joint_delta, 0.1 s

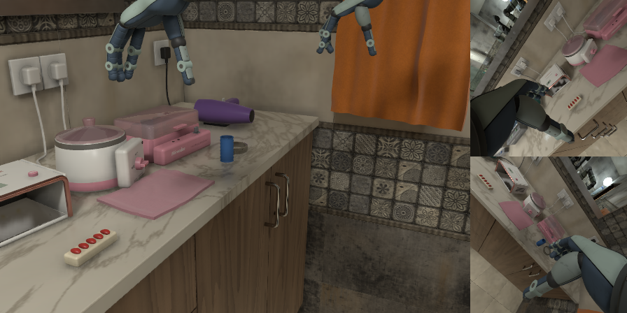R joints 157 -11 -75 111 -71 -25 -10, 401 -394 284, 0 0 -100, 100 0 0, 78, tips 13 -10 103, 16 89 104, 3 71 103, -11 76 103. L joints 150 -5 46 76 49 -32 -6, 562 0 280, 0 0 -100, -100 0 0, 81, tips 13 10 103, 18 -89 104, 3 -89 105, -11 -90 102. Torso joints 685. Camera 218 477 370, 41 -85 -33, -90 -43 0

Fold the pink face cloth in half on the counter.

R499501501498500500501483t500500500i497500500m502465463r502457456
